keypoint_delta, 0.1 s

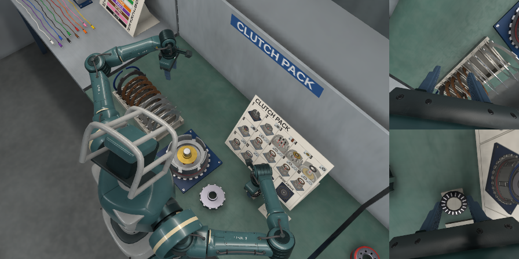R 248 1440 492, 1 100 -1, 78 0 63, 53. L -117 1245 986, 0 100 0, -36 0 -93, 58. Base. Camera 2328, -1 88 48, 100 1 0

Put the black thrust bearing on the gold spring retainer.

R499492500508501507493501494 B500500500
